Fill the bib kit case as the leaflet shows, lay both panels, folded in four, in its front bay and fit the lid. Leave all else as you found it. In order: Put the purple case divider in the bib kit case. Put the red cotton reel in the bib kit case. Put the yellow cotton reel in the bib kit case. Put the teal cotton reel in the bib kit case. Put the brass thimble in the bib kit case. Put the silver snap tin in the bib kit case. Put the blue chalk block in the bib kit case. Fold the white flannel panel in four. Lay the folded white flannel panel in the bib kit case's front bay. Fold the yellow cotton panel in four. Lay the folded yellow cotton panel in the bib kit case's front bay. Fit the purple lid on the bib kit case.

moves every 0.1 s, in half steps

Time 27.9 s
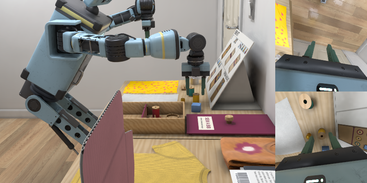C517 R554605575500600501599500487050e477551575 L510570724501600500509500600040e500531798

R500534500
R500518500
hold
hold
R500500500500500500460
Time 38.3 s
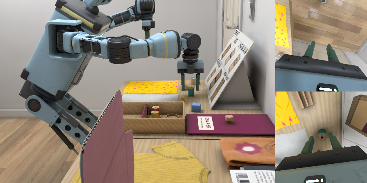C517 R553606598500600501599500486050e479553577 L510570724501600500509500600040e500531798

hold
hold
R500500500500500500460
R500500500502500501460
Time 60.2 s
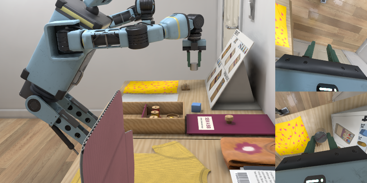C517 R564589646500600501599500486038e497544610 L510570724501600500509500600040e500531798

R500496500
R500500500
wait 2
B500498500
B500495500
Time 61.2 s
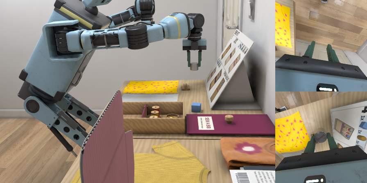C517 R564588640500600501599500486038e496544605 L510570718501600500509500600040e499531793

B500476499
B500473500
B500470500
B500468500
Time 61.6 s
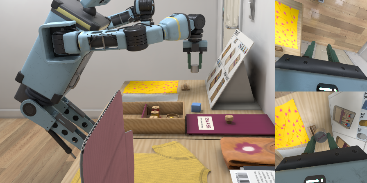C517 R563588628500600501599500486038e495544593 L509570706501600500510500600040e498531781

B500466499
B500464499
B500463499
B500463500
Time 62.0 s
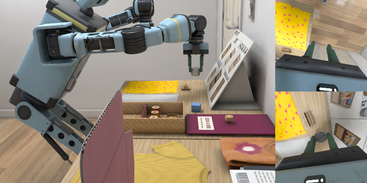C517 R561588612500600501599500486038e493544577 L507570690501600500510500600040e497531765

B500462500
B500461499
B500462499
B500463499
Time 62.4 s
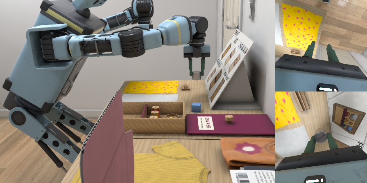C517 R559588595500600501599500485038e491544560 L506570673501600500510500599040e495531749

B500464500
B500466500
B500468500
B500470499
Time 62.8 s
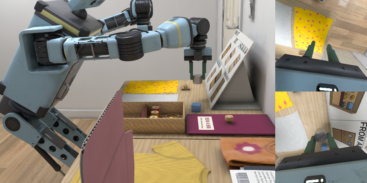C517 R557588580500600501599500485038e489544545 L504570659501600500510500599040e494531734

B500472499
B500475499
B500479500
B500482500
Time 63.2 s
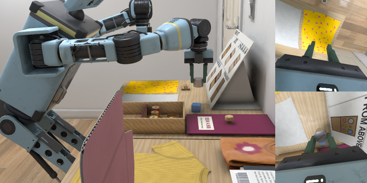C517 R556588569500600501599500485038e488544534 L503570647501600500510500599040e493531722

B500486500
B500490500
B500494500
hold
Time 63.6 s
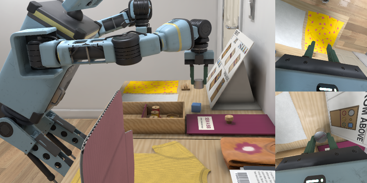C517 R556588564500600501599500485038e488544529 L502570643501600500510500599040e492531718

hold
hold
R488500487
R474500472
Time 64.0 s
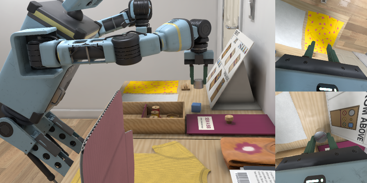C517 R555588564500600501599500485038e487544528 L502570643501600500510500599040e492531718

R457500453
R444500442
R435500432
R429502430
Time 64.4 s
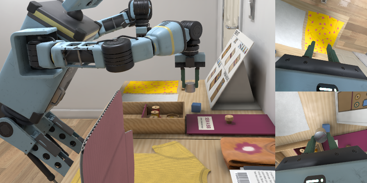C517 R543588551501600501599499485038e479546510 L502570643501600500510500599040e492531718

R429502430
R433500432502498501500
R440502436
R449508446
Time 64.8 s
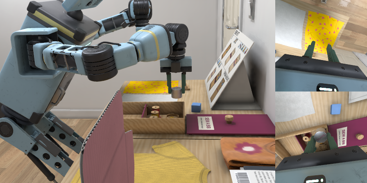C517 R529588537501600501599499486038e466547493 L502570643501600500510500599040e492531718

R468524465
R486540485
R497550497
R500550500
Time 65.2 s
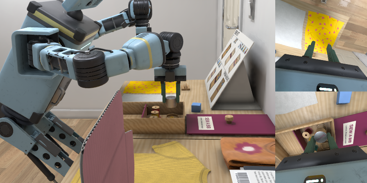C517 R525596532500600501599500486038e461551489 L502570643501600500510500599040e492531718

R500542500
R501530498
R500518500
R499508502
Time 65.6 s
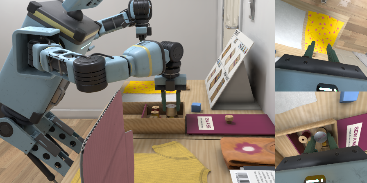C517 R525603532500600501599500486038e461554489 L502570643501600500510500599040e492531718

hold
R500500500
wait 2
R503500499
R505502498
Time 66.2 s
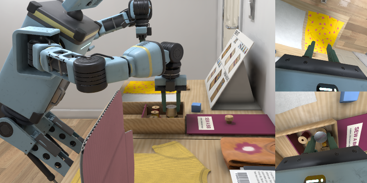C517 R525603532500600501599500486038e461554489 L502570643501600500510500599040e492531718

R505506498
R503510499
R500510500
R499510502
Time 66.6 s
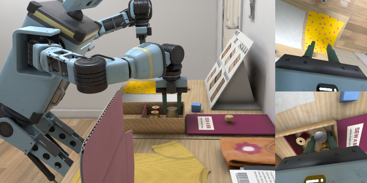C517 R525605532500600501599500486038e461555489 L502570643501600500510500599040e492531718

R499510502
hold
hold
R500504500500500500514
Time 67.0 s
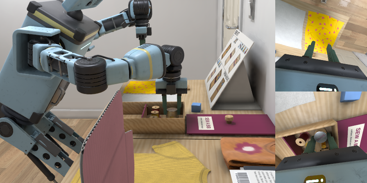C517 R525606532500600501599500486041e461555489 L502570643501600500510500599040e492531718

R500504500500500500506
R500500500
R498482499
R498462499
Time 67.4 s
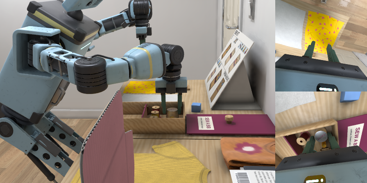C517 R525604532500600501599500486044e461555489 L502570643501600500510500599040e492531718

R500440500e506470502
R505428504500500500514e509462505
R528440523500506500500
R554464545499512502500
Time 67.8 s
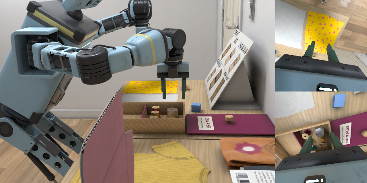C517 R531590537500600501598500482058e468548495 L502570643501600500510500599040e492531718

R573486558499516502500
R579496560498516499500
R575504556499516497500
R567508551501514498500
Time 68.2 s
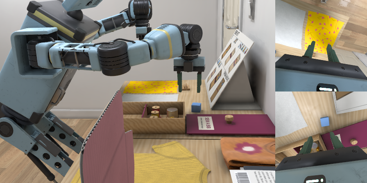C517 R545590548500600501596500471058e478547508 L502570643501600500510500599040e492531718

R546514533500510500500
R524518517
R509516505
R504510501
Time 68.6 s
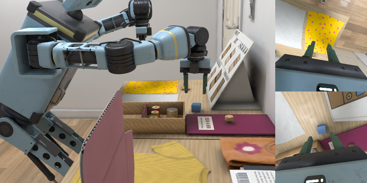C517 R550593551500600501595501468058e482548516 L502570643501600500510500599040e492531718

R503504499
hold
hold
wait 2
R498514499501502498500
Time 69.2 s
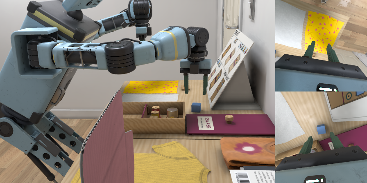C517 R550595551501600501595500468058e482548515 L502570643501600500510500599040e492531718

R498530499
R498540499
R497540501
R497540501
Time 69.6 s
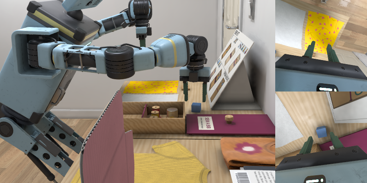C517 R550602551501600501595500468058e482552515 L502570643501600500510500599040e492531718

R500534500
R500530500
R499522502
R499512502
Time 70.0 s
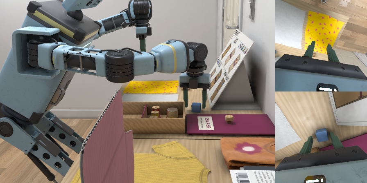C517 R550608551501600501595500468058e482555515 L502570643501600500510500599040e492531718

hold
hold
R500500500500500500460
R500500500500500500460
R500500500500500500460
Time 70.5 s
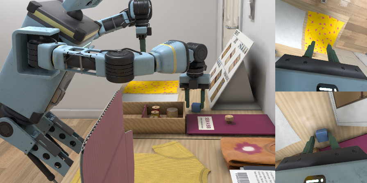C517 R550608551501600501595500468034e482555515 L502570643501600500510500599040e492531718

R500500500500500500462
hold
hold
R500490500
R498474499
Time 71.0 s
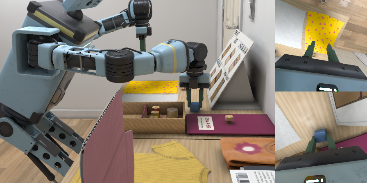C517 R550607551501600501595500468033e482555515 L502570643501600500510500599040e492531718

R499450497
R501428496
R493424485499498502500
R474436465499494502500
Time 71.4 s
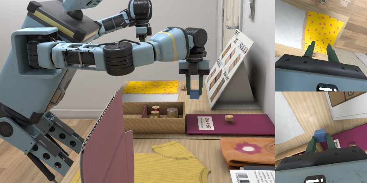C517 R548593549500600501595500469033e481549514 L502570643501600500510500599040e492531718

R459458443500492500500
R449482423500492500500
R446498413499490502500
R445502415499490502500
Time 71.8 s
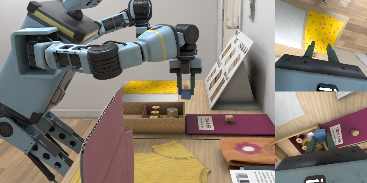C517 R537589532501600500597499476033e471547499 L502570643501600500510500599040e492531718

R445500415500490500500
R446500413502488501500
R448500418502490501500
R454502426499492502500e439494455
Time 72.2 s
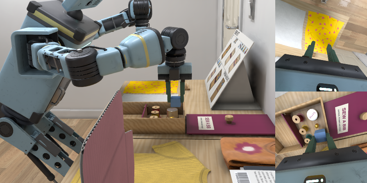C517 R526589514501600501599499483033e457548485 L502570643501600500510500599040e492531718

R464512445499492502500
R477528469
R488542487
R493550495
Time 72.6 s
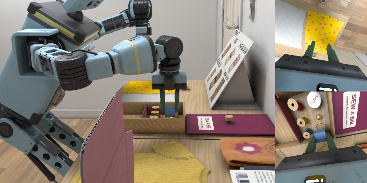C517 R521596508500600501599500486033e450549481 L502570643501600500510500599040e493531718

R497546497
R498538499
R499526502
R501514503
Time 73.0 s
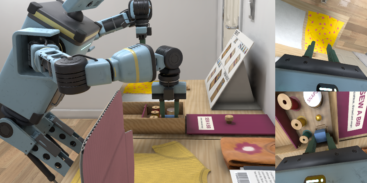C517 R521603508500600501599500486033e449552480 L502570643501600500510500599040e493531718

hold
hold
R500500500
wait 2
R502500501
R506502502
R506506502
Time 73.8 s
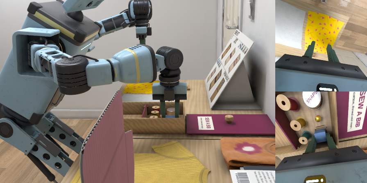C517 R522604508500600501599500486033e450553481 L502570643501600500510500599040e493531718

R504510501500498500500
R503510503
R501512503
R499512502
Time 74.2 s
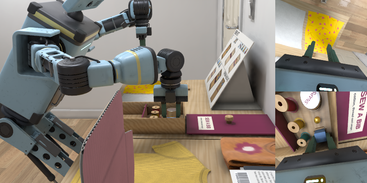C517 R522606508500600501599500487033e450554481 L502570643501600500510500599040e493531718

R499512502
R499510502
R500510500500500500500
R500500500
